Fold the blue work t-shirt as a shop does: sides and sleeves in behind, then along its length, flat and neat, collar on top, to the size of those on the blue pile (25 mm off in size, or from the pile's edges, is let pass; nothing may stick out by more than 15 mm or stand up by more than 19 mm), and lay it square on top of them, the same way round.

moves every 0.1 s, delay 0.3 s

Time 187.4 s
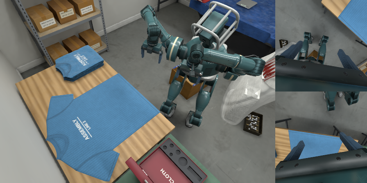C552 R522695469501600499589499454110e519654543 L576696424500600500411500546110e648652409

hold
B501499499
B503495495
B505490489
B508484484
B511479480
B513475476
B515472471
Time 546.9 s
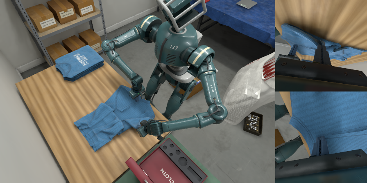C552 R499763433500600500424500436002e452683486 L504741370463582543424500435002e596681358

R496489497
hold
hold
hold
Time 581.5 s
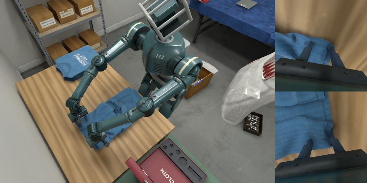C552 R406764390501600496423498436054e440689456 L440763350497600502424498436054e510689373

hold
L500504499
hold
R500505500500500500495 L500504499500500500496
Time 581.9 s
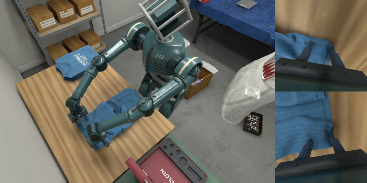C552 R406764390501600496423499436053e440689455 L440763350497600502424499436051e510689373

hold
R500504500501500500496 L499504499499500500496
hold
R499505500500500500495 L499505499499500500495
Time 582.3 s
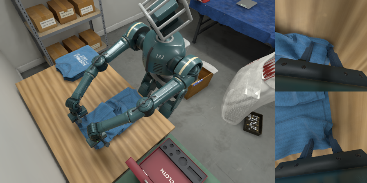C552 R406764390501600496423499436046e440689455 L440763351497600503423499436046e510689373

hold
R500504500500500500496 L500504499500500500496
hold
R500505500 L499504499499499500497
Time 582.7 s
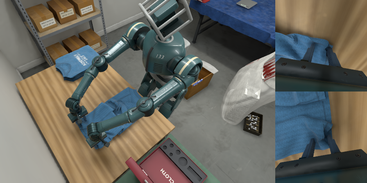C552 R406764390501600497423499436038e441689455 L440763351497600502423499436038e510689373

hold
R499505500500500500495 L499504499500500500497
hold
R500504500500500500496 L499505499499500500497
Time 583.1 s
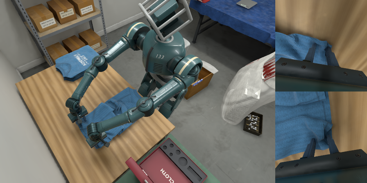C552 R406764390501600497423499436035e441689455 L440763351497600502424499435032e510689373

hold
R499505500500500499497 L500504499500500500497
hold
R500505500500500500497 L499505498500500500497
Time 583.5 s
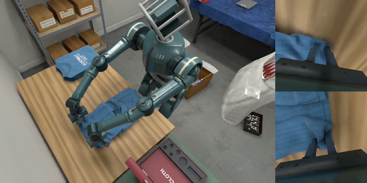C552 R406764390501600497423498436027e440689455 L440763351497600502424499435027e510689374

hold
R500504501500500500496 L500504499499500500496
hold
R499505500501500500495 L500505499499500500496
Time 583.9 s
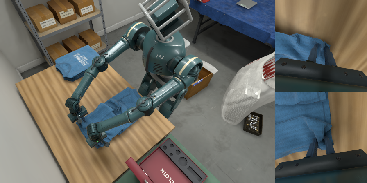C552 R406764390501600496423499436022e441689455 L440763350497600503424499436022e509689374

hold
R500505500500500500493 L500505499500500500492
R500505500500500499493 L499505499500500500492
hold
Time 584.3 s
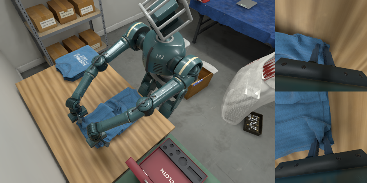C552 R406764390501600497423499436015e441689455 L440763351497600502423499436015e510689373

R499504500500500500500
hold
R499505500
L500504499
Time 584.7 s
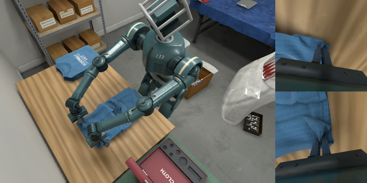C552 R406764390502600497423499436008e441689454 L440763350497600502423499436006e510689374

hold
hold
L500505500
R500504500
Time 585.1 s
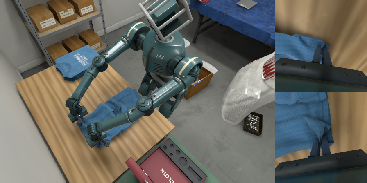C552 R406764390501600497424499436008e441689455 L440763350497600502423499436006e510689374

hold
hold
R499505500 L500504499
hold
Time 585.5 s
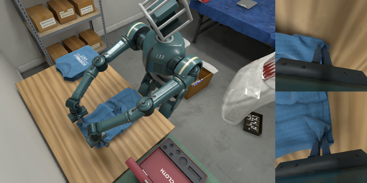C552 R406764390501600497423499436007e441689455 L440763350497600502423499436006e510689374

hold
L500505500
R499504500
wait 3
R499505500
hold
hold
L500504500
hold
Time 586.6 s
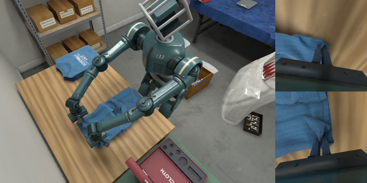C552 R406764390501600497424499436007e441689455 L440763350497600502423499436006e510689374

R500504500 L500505499
hold
hold
R499505500
hold
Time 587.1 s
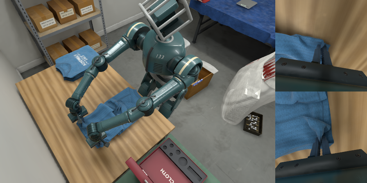C552 R406764390501600497424499436007e441689455 L440763350497600502423499436006e510689374

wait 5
R499504500
hold
hold
R499505500 L500504500
hold
hold
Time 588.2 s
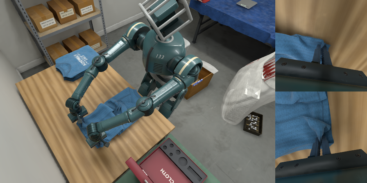C552 R406764390501600497424499436007e441689455 L440763350497600502423499436006e510689374

L500505500
R500504500
hold
hold
R499505500
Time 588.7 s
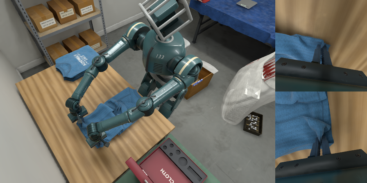C552 R406764390501600497424499436007e441689455 L440763350497600502423499436006e510689373

hold
hold
hold
hold
hold
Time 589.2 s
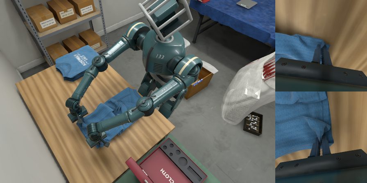C552 R406764390501600497424499436007e441689455 L440763350497600502423499436006e510689374

R500504500
hold
R499505500
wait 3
R500494500499500501500 L499495499499499501500
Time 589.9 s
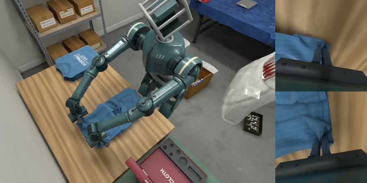C552 R406764390501600497424499436007e441689455 L440763350497600502423499436006e510689373

R500484500498500502500 L499484499498499502500
R498475500497500503500 L499475498497500503500
R499471499497500504500 L499471499497500504500
R499470499496500504500 L498470498497500505500
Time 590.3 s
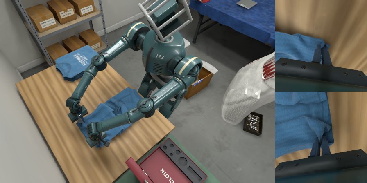C552 R406762390500600496424497436007e439689456 L440761350496600501424498435005e511689372

R499471499496500504500 L498471498496500505500
R498471500496500504500 L499471499496500504500
R499472500496500504500 L499471499496500504500
R499472500497500504500 L499471499497500504500
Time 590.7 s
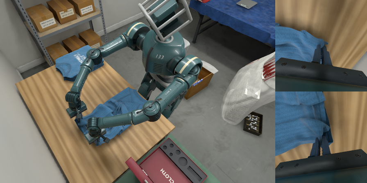C552 R406750389494599491424490436007e433682464 L439749350490599496424490436005e517681362

R500474499497500504500 L499473499497500504500
R500483499 L499484499498500503500
R500494500499500501500 L500495500
hold
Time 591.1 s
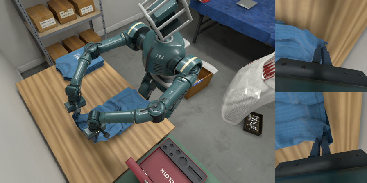C552 R405737389488598485425481437007e429676470 L439737349483598491425481436005e522674357

hold
hold
R500501500
hold
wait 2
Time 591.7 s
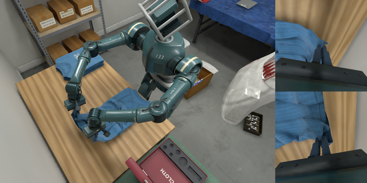C552 R405734389486598484425479437007e428673471 L439734349482598490426479436005e523672356

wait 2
R500488500499500502500 L499488500498500502500
R500476500497500504500 L499476499496500504500
R500470501496500505500 L500470499495500504500
R500472501496500505500 L500471499496500504500
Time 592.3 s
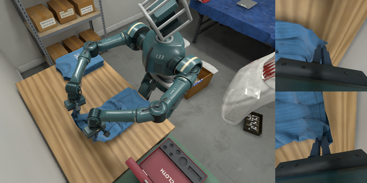C552 R405734389486598484425479437007e428673471 L439734349482598489426479437005e523672356

R499472500496500504500 L499471500496500505500
R499472500496500504500 L500471500496500505500
R500472500496500504500 L500472500496500504500
R501474500497500504500 L500473500497500503500
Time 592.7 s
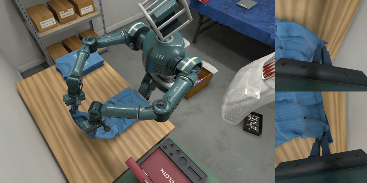C552 R405722389479595478427470438007e426668475 L439721349475595483427470438005e526666354

R501474501497500504500 L501473500497500503500
R501473501497500503500 L501473500497500503500
R501473501497500503500 L501474501497500503500
R502473501497500504500 L501473501497500504500
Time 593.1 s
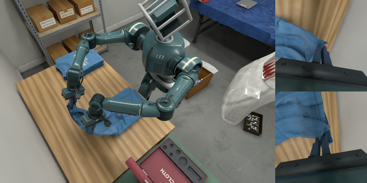C552 R405710389474593473429463440007e425663478 L439709349469593478429463440005e529660352

R502472502497500504500 L502471502497500504500
R503469503497500503500 L503469502497500504500
R503469503497500503500 L503468503497500503500
R503471502497500503500 L503471503497500503500
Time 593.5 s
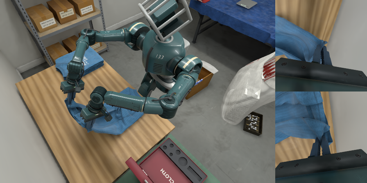C552 R406698389469590469432456442007e425658481 L439697350464590474431456442005e532654352

R502482502 L501482502
R500494501500500501500 L500494500
hold
hold
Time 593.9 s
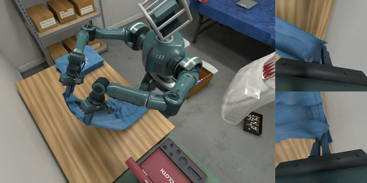C552 R407686390465587465434451444007e426652483 L440684351460587470434450444005e534649352

hold
hold
hold
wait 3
R494503494498500501500 L494503494499500502500
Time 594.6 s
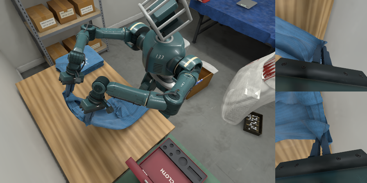C552 R407685390464587466434450444007e426652483 L440684351460587470434450444005e534648352

R488505489497500503500 L488506488498500503500
R485507486497500503500 L485508486497500503500
R485507486497500503500 L485507487497500503500
R485507487497501503500 L486506488497500503500
R485507487497501503500 L486507487497500503500
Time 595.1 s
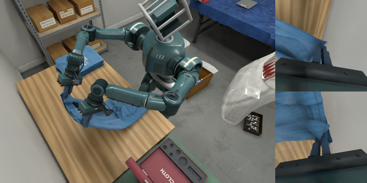C552 R403687387462585463435447445007e426653482 L437686348458585469435448445005e533649352

R486511487497500503500 L486512487497500503500
R486516488497500503500 L487517488497500503500
R487518488497500503500 L487518489498500504500
R487518488498500504500 L486518489498500504500
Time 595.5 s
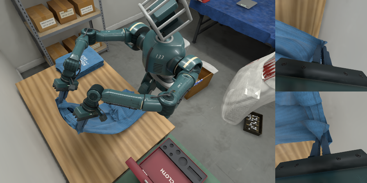C552 R397690381458582460437443448007e427655478 L430689342454582465437443447005e530652354

R486517488498500504500 L487518488497500503500
R487518489497500503500 L487518488497500503500
R488518490497500502500 L488518490497500503500
R489519491497500502500 L490520491498500503500
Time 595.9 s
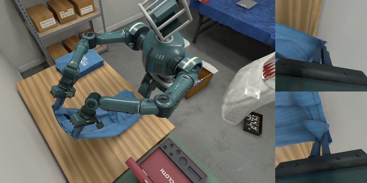C552 R391698376454578458440438449007e427660475 L425697337450578463440438449005e527657354

R490519491498500503500 L491519491498500503500
R491520491498500503500 L491520492498500502500
R490519491497500503500 L490519492498500502500
R491518492 L491518492498500502500
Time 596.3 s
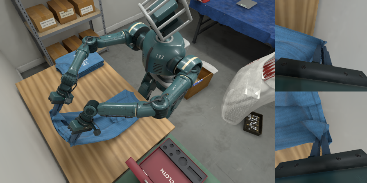C552 R386706372452575455442434452007e428665471 L420705333447575460443434452005e524662356

R495511495499500501500 L494511495
L498504498499500501500
hold
hold
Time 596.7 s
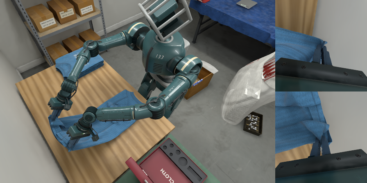C552 R382714369450572453445431453007e429670468 L416713329445572458444431454005e520667358

R499500500
L500499500500500500495
hold
hold
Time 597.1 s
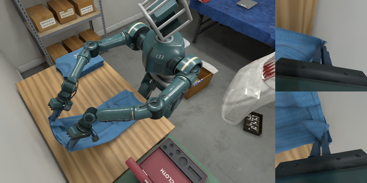C552 R382714369449572452445431454007e430670468 L415714329445572458445430454005e520668358

hold
hold
L500500500
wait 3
R509494508502500498500 L509494508502500498500
R518488517504500496500e493484517 L518487516504500496500
R522483521504500495500e492483518 L522483519505500495500e514480490
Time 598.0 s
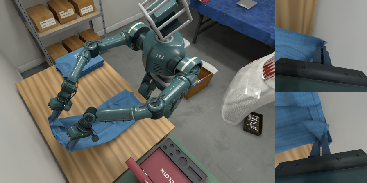C552 R382714369449572453445431454007e430670467 L415713329445572458445430454004e520668358

R521485520505500495500 L522485519505500494500e514481492
R520486519505500494500 L521485518505500494500
R521487518505500494500 L521487518505500494500
R521486518505500494500 L520486518505500494500
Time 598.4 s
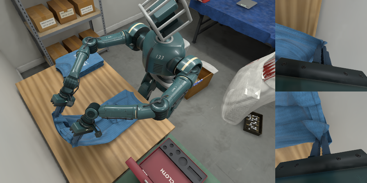C552 R388710374453576455442435451007e427666473 L422709335448576461442435451004e525664355

R520486518506500494500 L520486518505500494500
R520487519506500494500 L521486517505500494500
R521487518505500494500 L521486518506500493500
R521489519505500494500 L521488518506500493500
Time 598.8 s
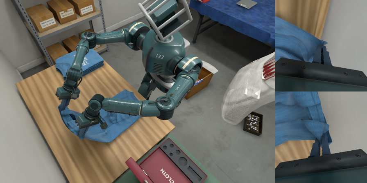C552 R397704382459583461437444447007e425661478 L431703343455583467437444447004e529658352

R522490520506500494500 L522491519505500494500
R523492521506500494500 L523492520505500494500
R523492520506500494500 L524491520505500494500
R523492520505500494500 L523492520505500493500
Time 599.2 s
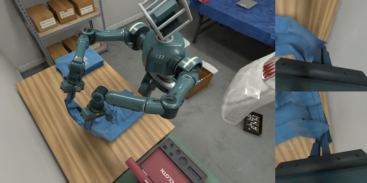C552 R406699390467589467432454443007e425657483 L440697350463589473432455443004e533653351

R522492519505500494500 L521492518505500494500
R513495512 L513495512504500496500
hold
R500501500 L500501500
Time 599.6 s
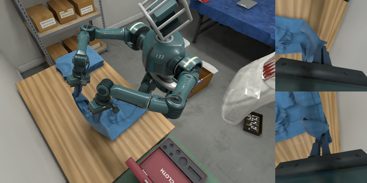C552 R416695398475593474429464440007e424654487 L450694359471593480428465440004e537651349

hold
hold
hold
hold
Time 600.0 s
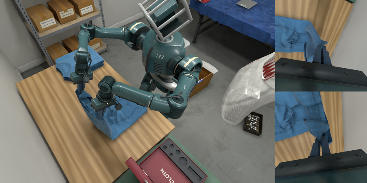C552 R420694401478595477428468439007e424653488 L453693362474595483427469439004e538650349

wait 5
R498508498501500499500 L498508498
R496517496 L496517496501500499500
R495521495501501498500 L495521495
R496520495501500498500 L495520496501500499500
R497519496501500499500 L496519497
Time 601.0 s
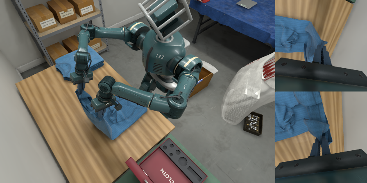C552 R419695401479595477427469439007e424654487 L453694361474595483427469439004e538650349

R497519497501500499500 L496519497500500499500
R496519497 L496519497501500499500
R496518497501500499500 L497517497501500499500
R498511498 L499511498
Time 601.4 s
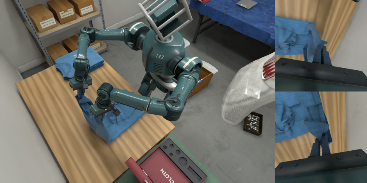C552 R418704399481596479427472438007e424658485 L451703360475596484427471438004e536655349

hold
hold
hold
hold
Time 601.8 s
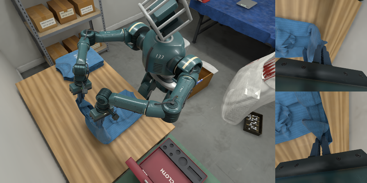C552 R416711398482596480426474438007e424661484 L450710358477596485426472438004e535658349

hold
B497500500
B487500500
B472500500
B458500500
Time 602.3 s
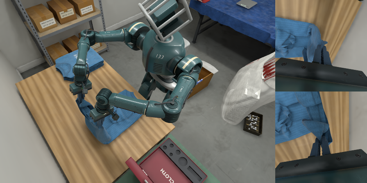C552 R416711398482596480426473438007e424661484 L450710359477596485427472438004e535658349

R502498502 B448500500
B443500500
L500500500 B442500500
B445499500
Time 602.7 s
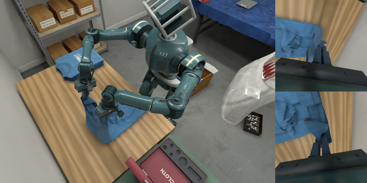C552 R424711404482596480426474438007e432661491 L458710365477596485426473438004e543658356

B452499500
B464500500
B479500500
hold
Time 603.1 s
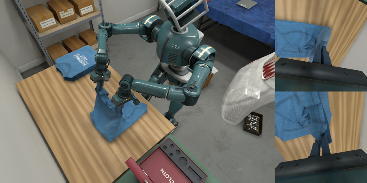C552 R443711421482596480426473438007e451661507 L477710381476596485427472438004e562658372

hold
hold
hold
hold
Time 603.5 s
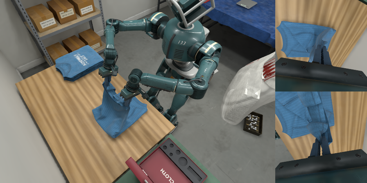C552 R452710428481596480426473438007e459661514 L485709389476596485427472438004e570658379

hold
hold
hold
hold
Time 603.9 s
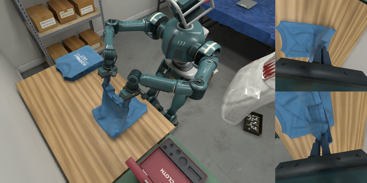C552 R451711427482596480426473438007e458661514 L484710388477596485427472438004e570658378

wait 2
R504510505 L504511505
R508521510 L508521510
R509526512 L510526511
R509525511499500501500 L510526511
R510526511 L510526511
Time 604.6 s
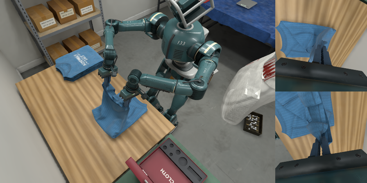C552 R452712428482596480426473438007e458662514 L485711389477596485427472438004e570659378

R511526510500500499500 L511526511501500499500
R511526510 L512526510
R511526510501500499500 L512526510
R512526510 L511526510501500499500
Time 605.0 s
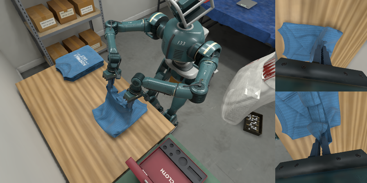C552 R456724433481596479427472438007e457667519 L489723394477596485427472438004e572664376

R511525510 L511526509
R510523509501500499500 L510523508501500499500
R509521508 L509521508501500499500
R509520507501500499500 L509520508501500499500
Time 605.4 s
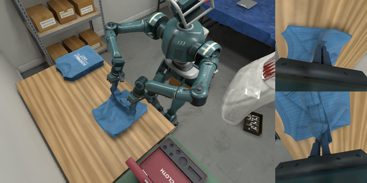C552 R461735437482596480426474438007e456672522 L495734398478596486426474438004e574669375

R509520507501500498500 L509520508501500499500
R509519507501500498500 L509520508501500498500
R508519507501500499500 L508519507
R507518506501500499500 L507518507501500499500
